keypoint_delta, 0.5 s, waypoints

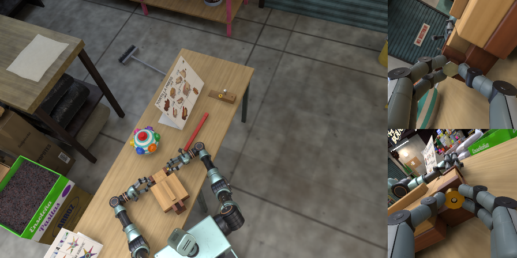R -354 1785 648, -84 0 -55, -46 53 71, 19, tips 0 -17 145, 12 16 146, -12 20 146. L -485 1790 563, 83 0 55, 22 91 -34, 14, tips 0 16 145, 12 -16 146, -12 -15 146. Base. Camera 1845, -10 88 46, 99 11 0

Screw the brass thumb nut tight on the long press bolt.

R500500499489498519513500483t500513495i500490497m500485495 L499500499497487505503512496t500476489i500519492m500518493 B500500500
